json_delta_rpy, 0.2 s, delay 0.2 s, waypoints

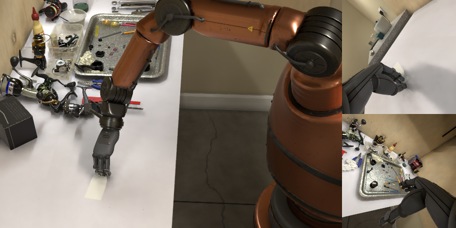R 590 65 223, 0 0 -100, 100 0 0, 81, tips 13 -10 103, 18 89 104, 3 90 105, -11 90 102. L 405 501 12, -4 6 -100, 56 -82 -7, 5, tips 13 -35 104, 17 -52 106, 4 -52 105, -11 -54 102. Camera -431 1002 1038, 56 -50 -66, -67 -74 0

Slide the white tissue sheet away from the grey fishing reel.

{"right": {"position": {"x": 0.1, "y": 0.4, "z": 0.1}}, "left": {"position": {"x": -1.3, "y": 0.6, "z": 0.9}, "rotation": {"roll": -0.1, "pitch": 0.1, "yaw": 0.0}, "grip": 0.10, "thumb": {"thumb_x": -0.9, "thumb_y": 9.1, "thumb_z": 0.6}, "index": {"index_x": 0.0, "index_y": -1.9, "index_z": -0.1}, "middle": {"middle_x": 0.0, "middle_y": -2.0, "middle_z": -0.1}, "ring": {"ring_x": 0.0, "ring_y": -2.5, "ring_z": 0.0}}}
